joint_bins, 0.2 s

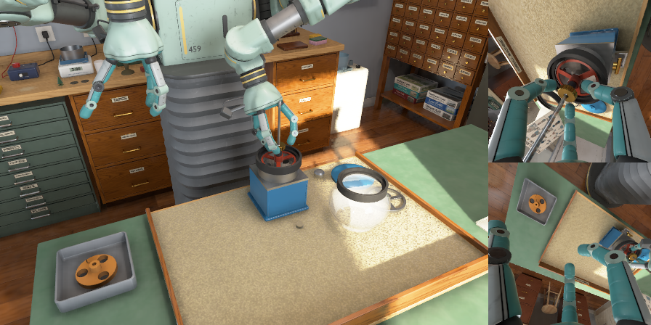R joints 111 41 -91 95 -117 126 99, 497 -223 1135, 0 0 -100, -6 100 0, 82, tips 0 -101 137, 20 12 146, -20 11 146. L joints 109 11 -117 123 -136 97 -70, 452 63 965, 42 20 -88, -79 -39 -47, 44, tips 0 30 147, 27 -16 147, -26 -15 146. Torso joints 380. Base. Camera 1120 -246 1393, -80 26 -55, 33 94 -3

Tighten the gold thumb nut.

128 128 128 128 128 128 128 148 128 128 128 128 128 128 128 128 128 128 127 129 126 130 130 131 77 128 128 128 128 128 128 128 128 128 128 128 128 128
